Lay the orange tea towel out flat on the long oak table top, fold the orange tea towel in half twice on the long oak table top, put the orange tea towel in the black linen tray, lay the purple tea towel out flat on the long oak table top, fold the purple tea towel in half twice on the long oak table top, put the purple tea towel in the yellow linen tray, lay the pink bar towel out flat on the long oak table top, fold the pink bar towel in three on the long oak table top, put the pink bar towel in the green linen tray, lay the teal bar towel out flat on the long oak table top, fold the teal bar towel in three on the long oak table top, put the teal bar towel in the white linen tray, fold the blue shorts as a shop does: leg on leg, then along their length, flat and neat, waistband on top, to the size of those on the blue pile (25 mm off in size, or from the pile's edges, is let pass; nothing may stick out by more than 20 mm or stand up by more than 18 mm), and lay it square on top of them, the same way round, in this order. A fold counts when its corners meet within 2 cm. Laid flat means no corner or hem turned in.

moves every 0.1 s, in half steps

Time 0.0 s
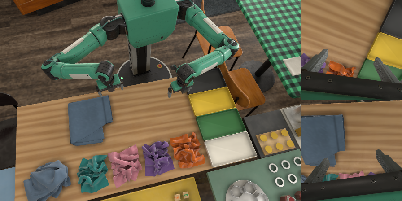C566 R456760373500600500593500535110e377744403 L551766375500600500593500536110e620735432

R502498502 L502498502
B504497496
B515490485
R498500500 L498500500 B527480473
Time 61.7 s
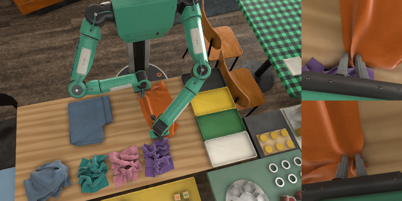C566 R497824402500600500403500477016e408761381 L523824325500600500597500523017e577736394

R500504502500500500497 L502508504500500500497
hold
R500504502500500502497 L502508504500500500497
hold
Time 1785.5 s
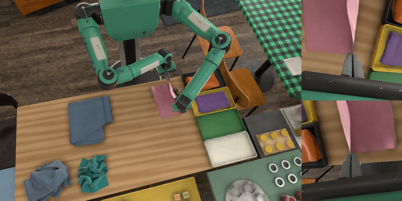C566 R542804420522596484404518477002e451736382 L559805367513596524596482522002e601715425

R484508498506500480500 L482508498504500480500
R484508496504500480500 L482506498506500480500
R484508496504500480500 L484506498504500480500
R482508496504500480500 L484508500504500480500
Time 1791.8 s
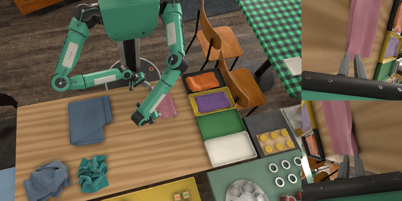C566 R509813412568573495427566483012e386754386 L526816360558574535573434517012e545730404

R482482498496500516500 L482480498497500514500
R484484496497500514500 L482482498497500514500
R490492499 L490488499
hold
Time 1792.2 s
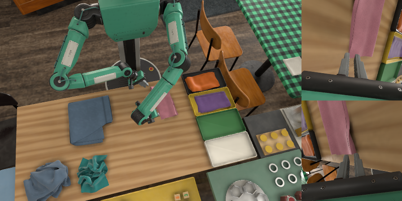C566 R505811411561579493422559482012e387748383 L522813359551579534579441518012e548727404

hold
hold
R502498502
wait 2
R504498502
hold
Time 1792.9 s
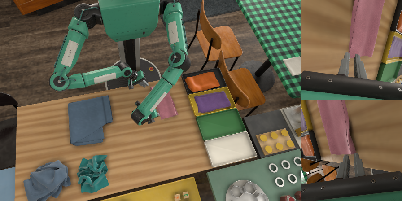C566 R505811411561579493422559482012e387748383 L522813359552579534578441518012e548727404

hold
hold
R514488505497500512500e540474482 L514486505497500512500
R525476509494500523500e580456468 L525474507494500523500
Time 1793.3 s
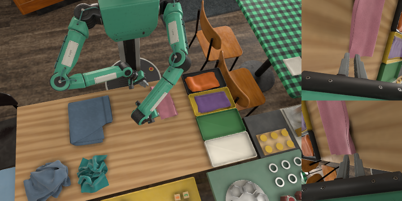C566 R506810411559581493420557481012e390746382 L523812359549580533580443519012e551726405

R535470510493500527500e596450467 L533466507493500527500
R533472509493500529500e595450473 L531466509493500527500
R527470509493500527500e594448481 L525464507493500527500
R527470509493500527500 L525464507493500527500
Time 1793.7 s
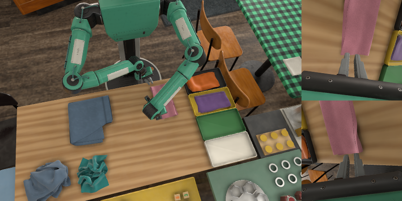C566 R513804413541590489410538479012e411736376 L529805360532590528590462521012e569718408

R529470509493500527500 L527466509493500527500
R531468509493500527500 L528462505493498527500
R529468509493500527500 L528464505495500528500
R527468509493500527500 L528464505495500528500
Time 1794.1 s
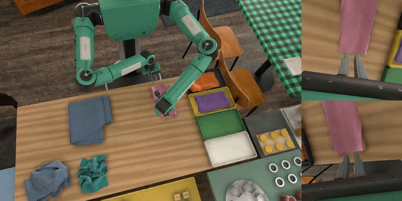C566 R519798414522596484404518477012e430726376 L535798361513596524596482522012e585714415

R527468511493500527500 L527464507493500527500
R523470510493500525500 L525468507493500525500
R513478507494500516500 L516478506496500516500
R504492502497500506500
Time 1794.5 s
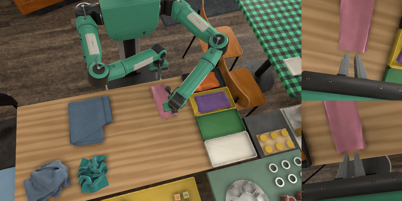C566 R524792416505598480403500477012e445719378 L541792362496598520597500523012e597714422

R496498500
L494500499500500500500
hold
hold
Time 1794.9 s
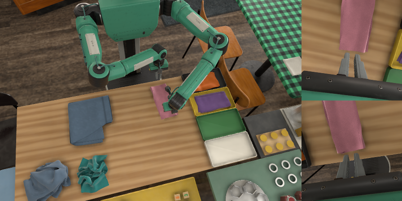C566 R524792416505598480403500477012e445719378 L540792361495598520597500523012e597714423

hold
R496500502
L496498502
hold
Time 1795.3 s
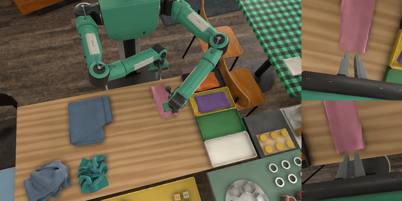C566 R524792416505598480403500477012e445719378 L540792362495598520597500523012e597714423

hold
hold
R503520488500500500496
R511542473
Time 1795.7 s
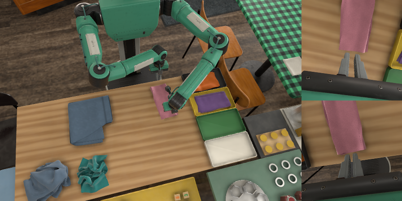C566 R525795414505598480403500477005e445720378 L540792362495598520597500523012e597714422

R513554465500500500497
R513554467e504526502
R515552467
R513552467
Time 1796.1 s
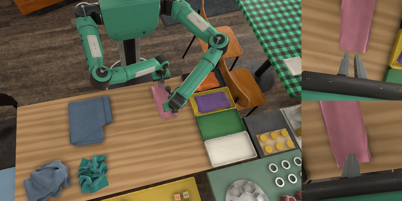C566 R528807406504598480403499477000e446726379 L540792362495598520597500523012e597714422

R509552475
R506552484
R503550492
R501546494
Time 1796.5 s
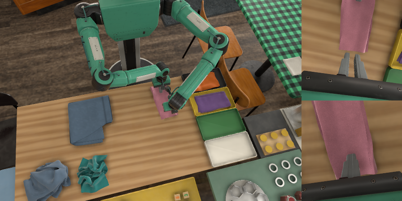C566 R530818403504598480403500477000e446733380 L540792362495598520597500523012e597714422

R500528496
hold
hold
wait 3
R498496500
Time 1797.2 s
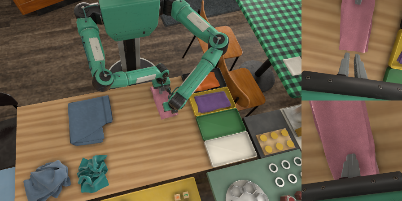C566 R530821402505598480403500477000e447736380 L540792362495598520597500523012e597714422

hold
hold
hold
R496506502
R496514502
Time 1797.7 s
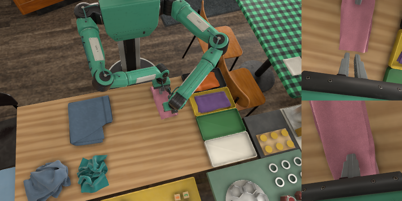C566 R530821402505598480403500477000e447736380 L540792362495598520597500523012e597714422

R498516500
R498514500
R498508502
hold
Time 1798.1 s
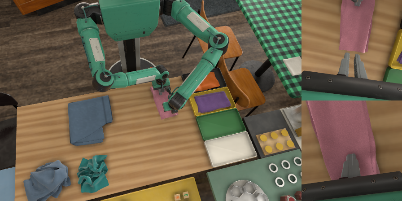C566 R530824402505598480403500477000e447738380 L540792362495598520597500523012e597714422

hold
hold
R495502510
R494502518
R494502520
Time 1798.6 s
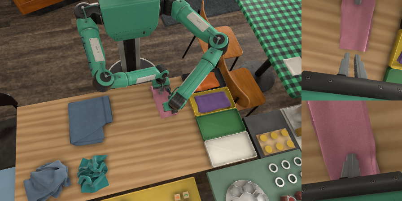C566 R529824404505598480403500477000e447738381 L540792362495598520597500523012e597714422

R494502520
R492502521
R492502521
R492504521e504500500
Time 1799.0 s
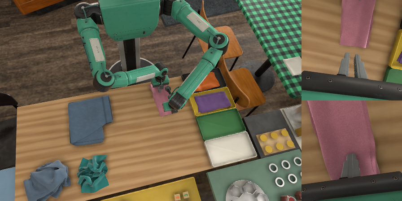C566 R528824407505598480403500477000e447738381 L540792362495598520597500523012e597714422

R492504521
R494504522
R494502520
R495502514
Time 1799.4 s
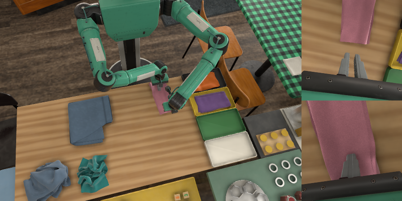C566 R528824411505598480403500477000e448738381 L540792362495598520597500523012e597714422

hold
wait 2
R495504510
R492504517
R492502521
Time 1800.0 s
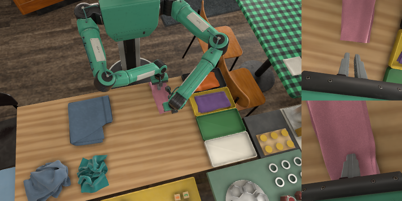C566 R527824412505598479403500477000e449738381 L540792362495598520597500523012e597714422

R492502521
R492502521
R492502521
R494502522
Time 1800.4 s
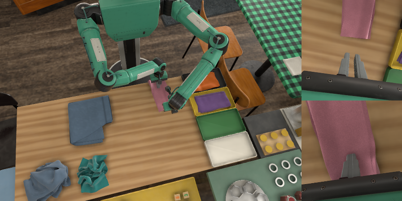C566 R526824416505598480403500477000e449739381 L540792362495598520597500523012e597714422

R496502522
R496502522
R494504520
hold
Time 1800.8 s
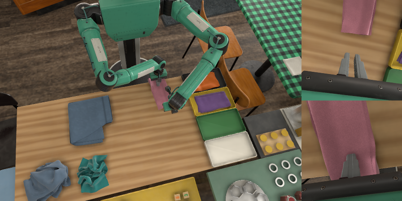C566 R526824420505598479403500477000e450740382 L540792362495598520597500523012e597714422

hold
hold
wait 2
R498488504
R498472504
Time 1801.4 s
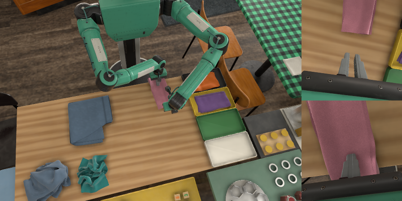C566 R525823420504598480403500477000e451740382 L540792362495598520597500523012e597714422

R498464502
R496462502e495474493
R492458503e495470493
R490454503
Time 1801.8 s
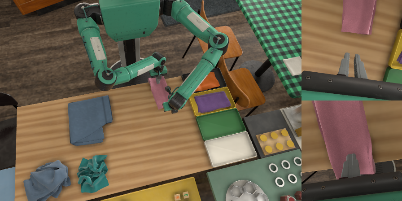C566 R525815420505598480403500477000e450734381 L540792362495598520597500523012e597714422

R490454503
R492452503
R489452505
R489456505
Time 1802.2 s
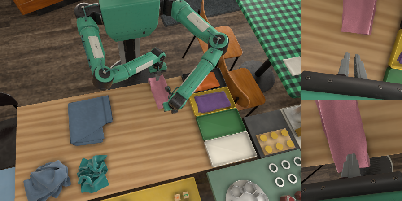C566 R523805421505598480403500477000e448729380 L540792362495598520597500523012e597714422

R492472503
hold
hold
hold
hold
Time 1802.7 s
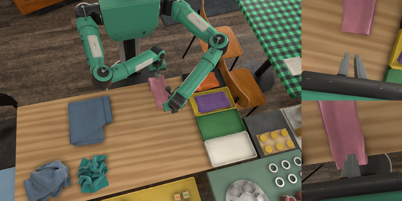C566 R522802421505598480403500477000e447727379 L540792362495598520597500523012e597714422

hold
R498500502
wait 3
B497502500
B488507500
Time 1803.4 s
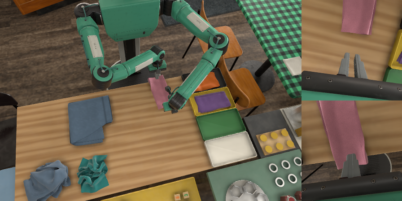C566 R523802422505598480403500477000e447727380 L540792362495598520597500523012e597714423

R500498504 B475515499
B463522498
B454527498
B450529499
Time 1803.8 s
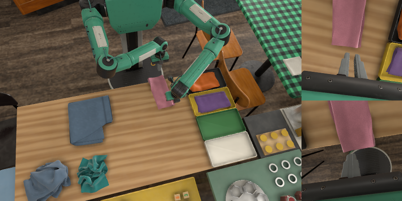C566 R528802441505598480403500477000e452727396 L545791381495598520597500522012e602714439

B450529499
B454527499
B462522499
B474515499
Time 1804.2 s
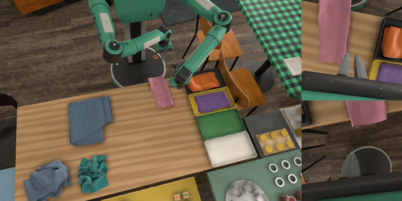C566 R534802461504598479403500478000e458727417 L551791401495598520598500522012e608714459

B486508500
hold
hold
hold
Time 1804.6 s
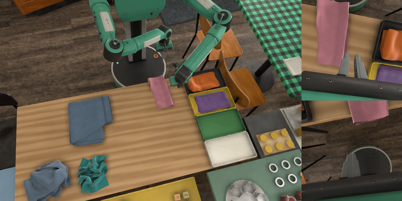C566 R534802462504598480402500478000e459727421 L552792402495598521598500522012e609714463

hold
R484494498502494498540 L497494506498484498538
R465494487504486496500 L496494502496470496500
R456496478505484494500 L494496497494464495500
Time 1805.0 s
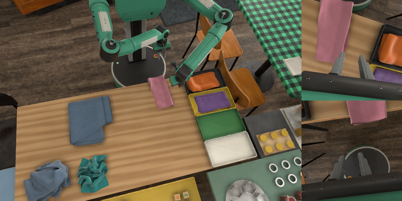C566 R530801460507598482404502471039e454726420 L552791403495598518593499536044e610714464

R458498480505484494500 L494496497494464495500
R460498482505484494500 L498494500496464496500
R462496482505482494500 L498492502496464496500
R460496482507482495500 L498494502495464493500
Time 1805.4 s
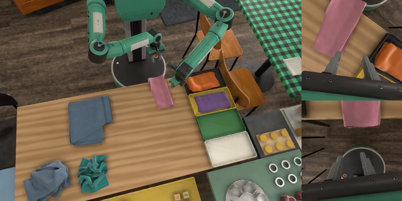C566 R522801456513598487409507460040e439726417 L551791402494599513580497560050e611712465

R459496484506484497500 L498496500495464493500
R460496482504484496500e436490500 L498494498496464496500
R462496480505484494500e432488501 L498494500496464496500
R460496480505484494500 L498494500494464495500
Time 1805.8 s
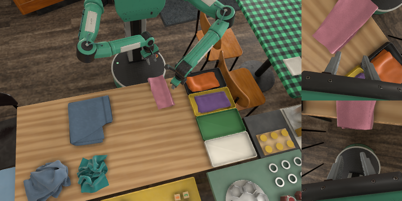C566 R514801452518598493415512449040e424724417 L551790402495600508561496579050e612709466

R458498482507484495500 L498494502494464495500
R460496482507484495500 L498492500494464495500e496486500
R460496482504484496500 L498494500496464496500e492486497
R462496482504484496500 L498494500496464496500
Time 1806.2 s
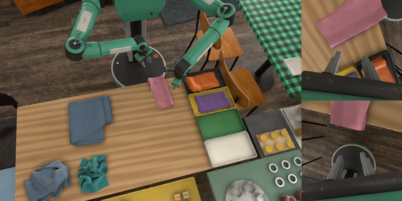C566 R505800447522598499422517440040e409723419 L551789401497600504537498593050e612707466

R462496482505484494500 L500494500494464495500
R462496480505484494500 L500494500495464493500
R462496478505482494500e442490518 L500496500496464496500
R466498475499480490500 L500496502498464498500
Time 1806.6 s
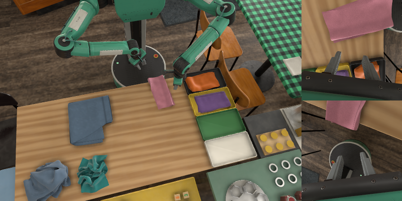C566 R497799442526596505431523431040e396722423 L551788401500600500511500599050e611704466

R475502469492478483500 L500496504498462498500
R479504470488478481500 L497496506500462500500
R481504470488478481500 L495498506500464500500
R481506470488478481500 L496498504500464500500
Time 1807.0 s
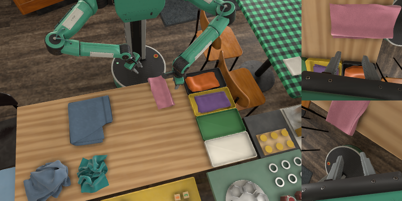C566 R492800436539592503447525419040e383724429 L550788401500600500483500599050e611703466

R481506470488476481500 L496496504500464500500e492492495
R479504470488476479500 L496496504500462500500e492490495
R479502470488478479500 L495498506500462500500
R479504472488478479500 L497500508500464500500
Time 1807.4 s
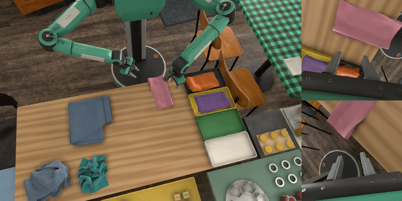C566 R488802429552585503466524409040e372726436 L549788402500600500456500590050e610701466

R479504472488476481500 L497498506500464500500
R479504472488476481500 L497496506500464500500
R479502472488476479500 L497496506498464500500
R479502472488476479500 L497496506498464500500
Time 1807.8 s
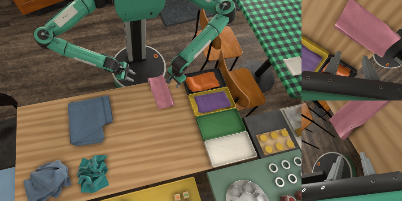C566 R483803422564577506486519403040e364728442 L549788403500600500433500575050e610700466

R479502470486476481500 L498496504500462500500
R481504472486478481500 L498498504500462500500
R480504474488478479500 L499498506500462500500e492492497
R480502474488476479500 L499498506500464500500e492490497
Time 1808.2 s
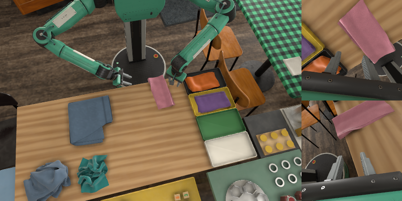C566 R478804416573567511505511401040e360734447 L548787403500600500415500553050e609699466

R479500472488476481500 L497496506500464500500
R479500472488476481500 L497496506500464500500
R482502474488478481500 L497498508500464502500
R489500485491486487500 L493500509501470514500
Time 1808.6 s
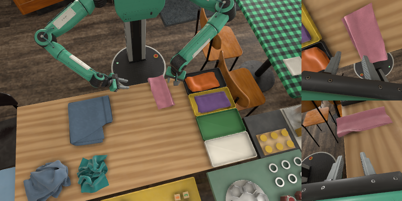C566 R474804409579558518522501402040e358741451 L547787404499600500404499529050e609697466

L491504513502478524500
L492506515501480530500
L488506515499482530500
L487506513499482530500
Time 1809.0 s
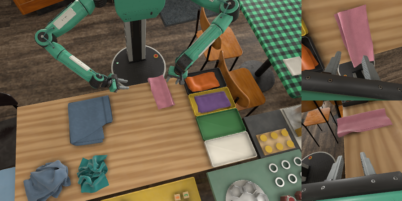C566 R474804409580558519523500403040e358742451 L544789407478597499404478515050e616703471

L487506513501482530500
L489504513501482530500
L487504513501482532500
L489504511501480532500
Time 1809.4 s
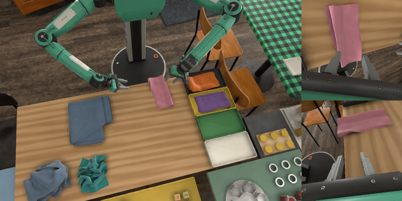C566 R474804409580558519523500403040e358742451 L542790409456590495410456501050e624710477

L489502511501480530500
L489502513499482530500
L489502513499482532500
L491502513501482532500
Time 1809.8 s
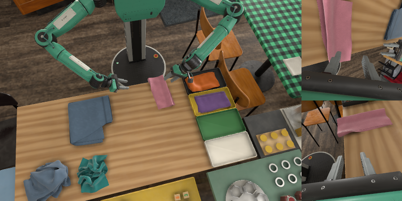C566 R474804409580558519523500403040e358742451 L539791411438578488423437489050e631719484

L489500511501482530500
L489502509497488532500
L487504509493494533500
L487506509490496535500
